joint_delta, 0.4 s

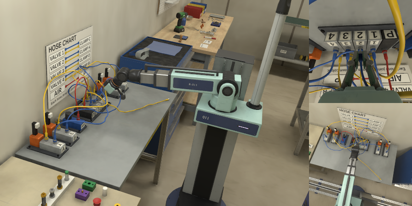R joints 84 84 61 61 -5 -48 8, 112 -711 103, 0 -60 -80, 100 1 0, 11. Torso joints 706. Base. Camera 1712 34 1020, -86 -22 -46, -30 94 12

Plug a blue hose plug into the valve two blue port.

R499499505505499501502489 B500500500
